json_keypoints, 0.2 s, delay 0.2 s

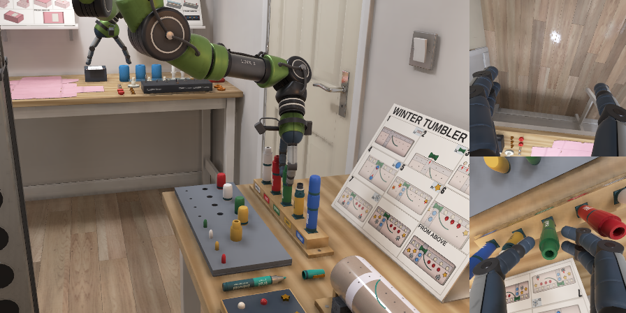R 539 -215 95, 0 0 -100, 36 93 0, 36, tips 0 -27 145, 12 27 147, -12 26 147. L 253 741 238, 0 0 -100, -100 0 0, 126, tips 0 75 145, 12 -74 147, -12 -74 147. Base. Camera 22 -1178 519, 34 88 -33, 93 -36 2
{"right": {"points": [538.4, -214.5, 214.9, 528.5, -240.8, 95.0, 548.5, -188.8, 94.9], "thumb": [0.0, -26.6, 145.3], "index": [11.5, 26.5, 146.7], "middle": [-11.5, 26.1, 146.8]}, "left": {"points": [253.5, 741.4, 358.1, 180.2, 741.1, 238.3, 326.3, 741.1, 238.0], "thumb": [0.0, 75.2, 145.4], "index": [11.5, -74.1, 146.5], "middle": [-11.5, -74.1, 146.5]}, "base": [0.0, 0.0, 0.000]}

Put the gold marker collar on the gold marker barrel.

{"right": {"points": [538.5, -214.6, 220.4, 528.5, -241.0, 100.4, 548.5, -188.7, 100.3], "thumb": [0.0, -26.9, 145.3], "index": [11.5, 26.5, 146.8], "middle": [-11.5, 26.6, 146.7]}, "left": {"points": [253.4, 741.1, 358.1, 180.1, 741.0, 238.3, 326.2, 741.1, 238.0]}, "base": [0.0, 0.1, 0.000]}
